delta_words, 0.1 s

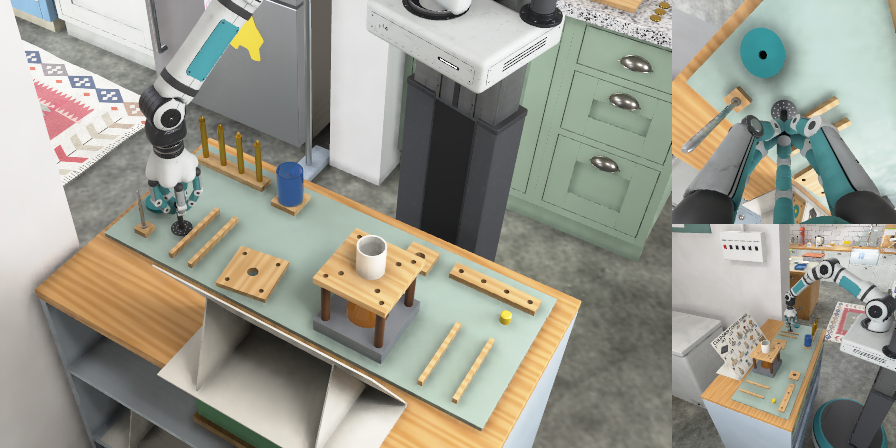R -307 1247 1286, 0 100 0, 84 0 -54, 11, tips 0 -13 147, 12 -4 146, 8 11 147, -9 11 146, -13 -4 147. Base. Camera 1333, 1 71 70, 100 -2 0

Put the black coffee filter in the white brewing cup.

R up 5 close 11t500508495i489504493m491489492r507490493l513505493 B500500500
